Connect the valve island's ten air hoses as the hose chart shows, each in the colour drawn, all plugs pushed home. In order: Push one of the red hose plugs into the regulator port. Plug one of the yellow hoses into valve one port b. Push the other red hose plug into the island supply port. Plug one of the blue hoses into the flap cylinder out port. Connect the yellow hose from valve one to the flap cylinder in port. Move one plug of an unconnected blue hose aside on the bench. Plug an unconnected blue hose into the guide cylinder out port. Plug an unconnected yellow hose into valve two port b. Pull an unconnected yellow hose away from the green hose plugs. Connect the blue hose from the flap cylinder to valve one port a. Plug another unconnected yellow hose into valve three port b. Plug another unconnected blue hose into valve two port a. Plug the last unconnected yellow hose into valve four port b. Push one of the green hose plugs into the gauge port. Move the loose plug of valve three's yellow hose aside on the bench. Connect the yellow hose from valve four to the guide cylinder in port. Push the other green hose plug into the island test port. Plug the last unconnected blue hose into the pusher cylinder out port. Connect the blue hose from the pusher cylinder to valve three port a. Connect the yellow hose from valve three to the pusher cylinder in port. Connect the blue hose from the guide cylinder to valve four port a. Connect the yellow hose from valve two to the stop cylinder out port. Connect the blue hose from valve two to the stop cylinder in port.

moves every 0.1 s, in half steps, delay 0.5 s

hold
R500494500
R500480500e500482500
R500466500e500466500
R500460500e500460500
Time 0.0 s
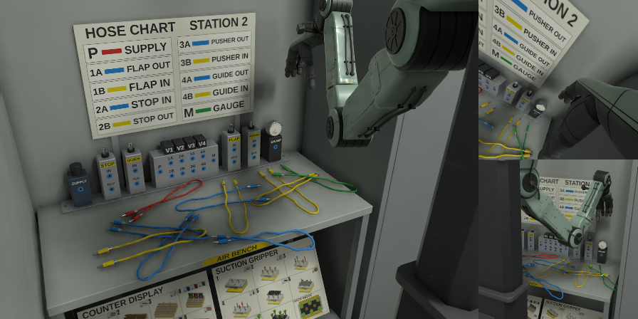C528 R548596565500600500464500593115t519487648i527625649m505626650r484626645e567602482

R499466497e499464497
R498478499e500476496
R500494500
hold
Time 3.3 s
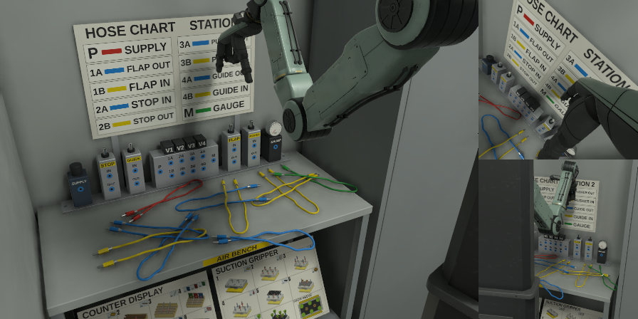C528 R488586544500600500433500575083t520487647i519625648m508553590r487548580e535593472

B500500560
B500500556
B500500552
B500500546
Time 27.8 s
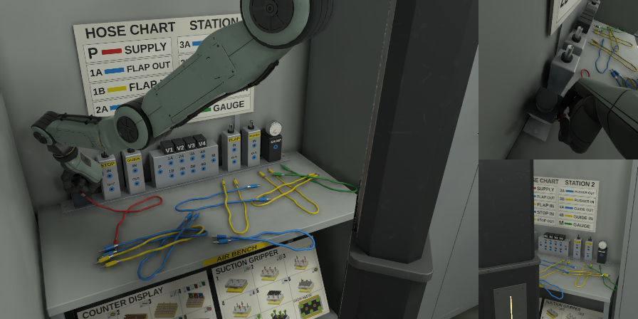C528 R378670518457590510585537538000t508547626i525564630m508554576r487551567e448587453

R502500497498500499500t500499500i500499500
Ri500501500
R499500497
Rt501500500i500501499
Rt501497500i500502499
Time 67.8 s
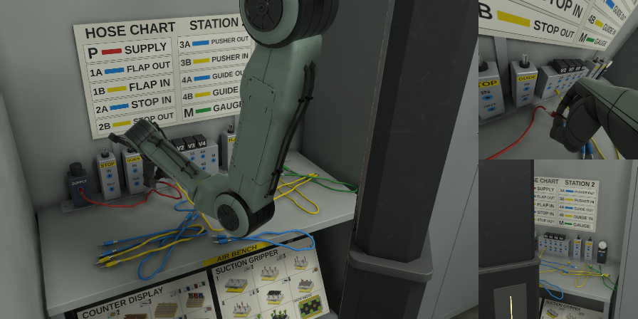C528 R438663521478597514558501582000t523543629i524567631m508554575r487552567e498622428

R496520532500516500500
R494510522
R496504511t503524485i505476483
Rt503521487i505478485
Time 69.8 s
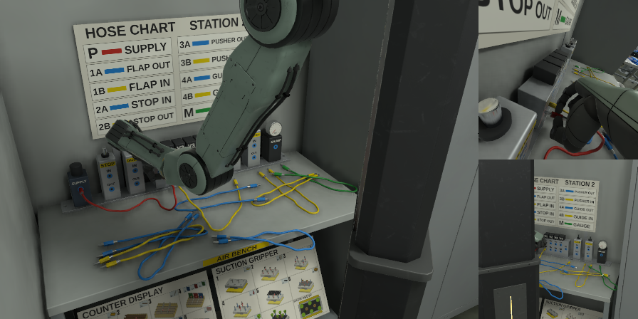C528 R439671540488595528591499541000t521543628i528567631m508554576r486552567e480611447

R485496519t506525484i506476482
R481498521t507525485
R479496525t506525485i506475482
hold
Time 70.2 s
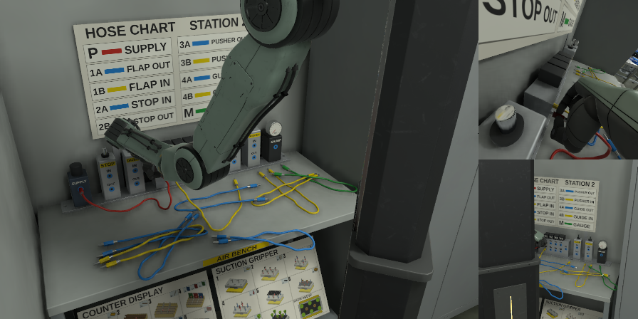C528 R437671543489595527591499541000t521543628i525567631m508554576r486552567e478609450

hold
hold
R493498505500500500500
R499500497t505519489i504480487
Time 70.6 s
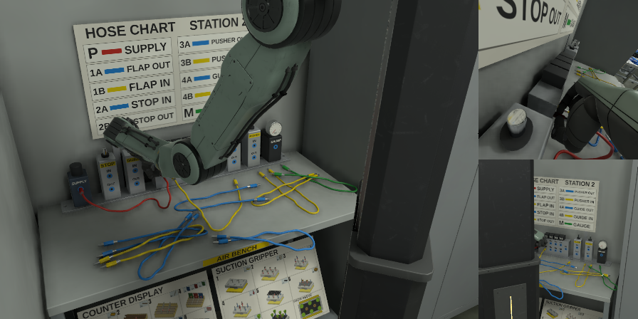C528 R437671545489596527591499541000t520544627i524568631m508554576r486552567e476607452

R502500497t501507496i501493496
Rt499500500i499500500
R499498497499500497500t499499500i500501500
R499500497
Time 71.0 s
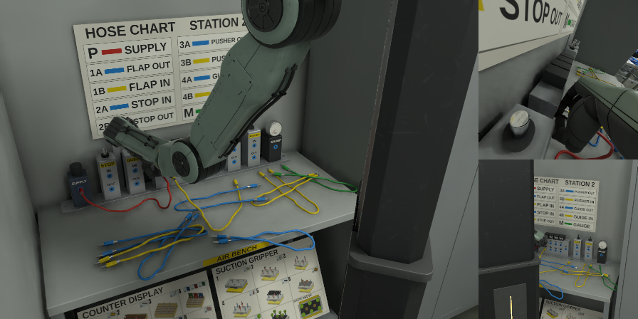C528 R437671545489595528592499540000t520544628i524568631m508554576r486552567e476607452

Rt500499499i500500499
Rt500497499i500502499
Rt500495499i499504499
Rt500496500i499504500
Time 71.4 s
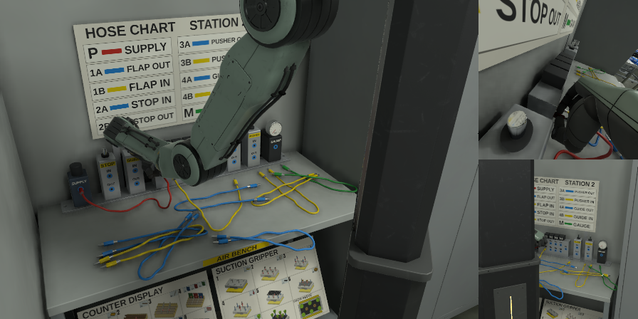C528 R437671544489595528591499540000t520543628i524569632m508554576r486552567e476608451

Rt500499501m500499502r500499502
Rt502501501i500501500m500499507r500497507
R501492498t502501501r500497508
R505482496t502498501i500502500m500500507r500498508
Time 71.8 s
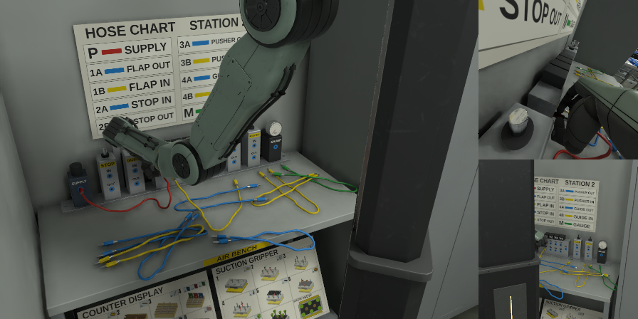C528 R437671544490596527591498540004t519540627i524572631m508554576r486552567e476608451

R518472489t501495501i499505500m500500507r500499506
R535468483500502500500m500499506
R563474483502506501500r500500502
R588482491502508501500
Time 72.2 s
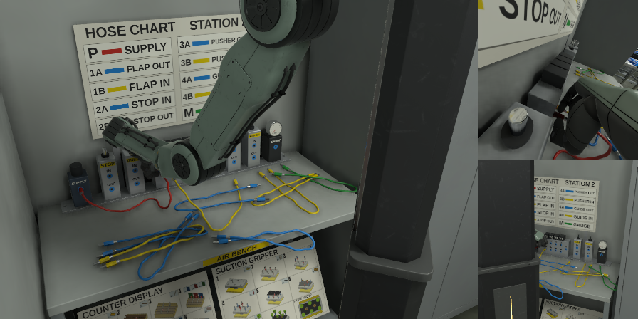C528 R437670544490596527591498540005t521539628i524574631m508553581r486549573e476608451

R604490507502508501500
R610496526502510501500
R613500537502512501500
R611502540503512499500
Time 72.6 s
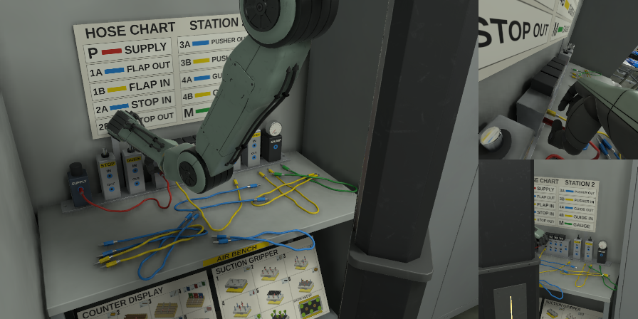C528 R445664541490595528592499539012t522534629i523579631m508552589r486548579e483613446

R607506538503512499500
R600514534504510500500
R585532528504508500500m499501501
R565550519503506499500
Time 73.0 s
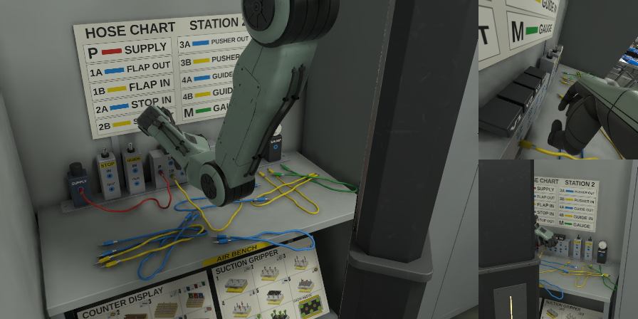C528 R468663545490595530595500532012t522534629i523579631m508552589r486548579e494617443

R544564511501506498500
R529570505
R515564502
R504554500
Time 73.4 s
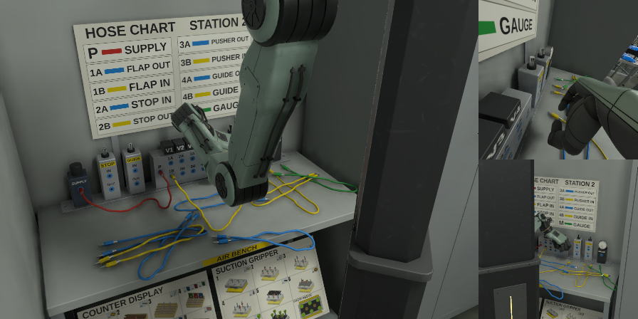C528 R490666553491594532597500525012t522534629i523579631m508552589r486548579e501618444

R495536497
R487520495
R475510491
R466504487
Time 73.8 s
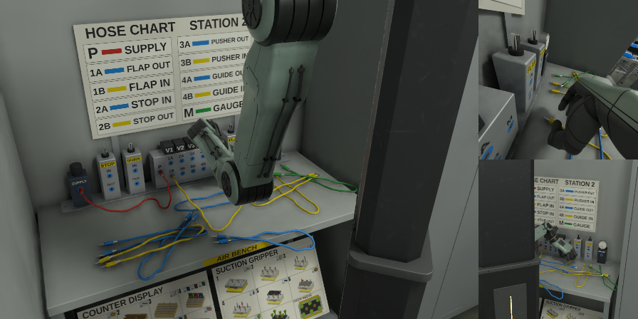C528 R498681555493594532597500523013t522534629i523579631m507553590r486548579e503618445

R466500487
R474498490
R485490494
R498480499500502500500t500502500i500498500
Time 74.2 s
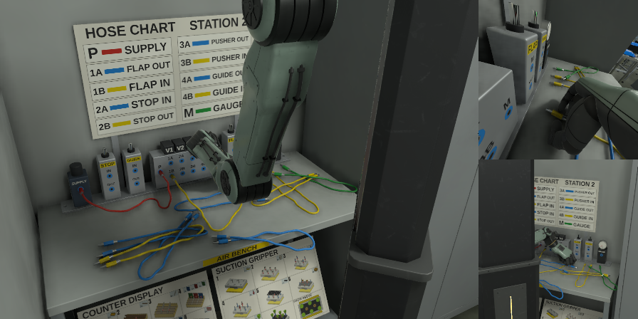C528 R495686554493594533597499523013t522534629i523579631m507553590r486548579e502618446

R507468500499510502500t500503500
R514462496498522503500t501507497i501493497m500500498r500500499
R518464492497540505500t500499500i500498500m501500500r500500501
R524468491494554506500t500501500i500498500r500500501
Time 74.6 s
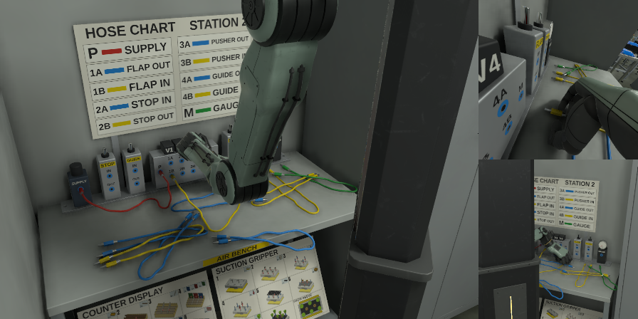C528 R489685552493594533597499523013t522534629i523579631m507553590r486548579e500618445

R527474490493562508500t501506498i502492497m500500499r500500499
R529480489495566509500t500499500i500499500m499500500r501500500
R530488487497566510500t500499500i500499500r501500500
R531496486497566510500t500498502i499504502m500500501r500500501
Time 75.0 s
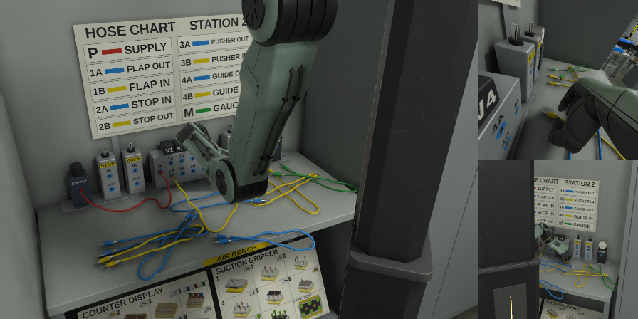C528 R492678551496594533600502505006t522539627i524575630m508553589r486548579e499616448

R530500487498564508500t500500501
R527502490498560508500
R521502491499544506500
R515502495500528504500
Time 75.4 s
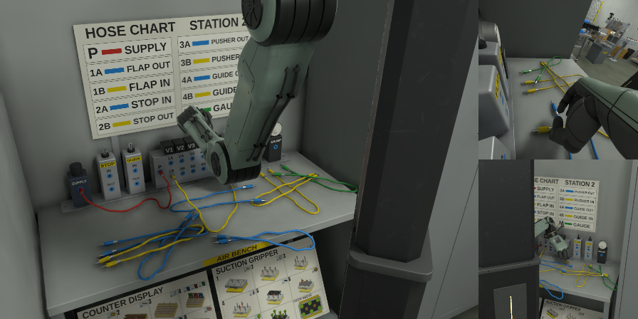C528 R499674548505595530590509458005t522538628i524572630m508553589r487548579e497610460

R506502497501514503500
R501498498
hold
hold
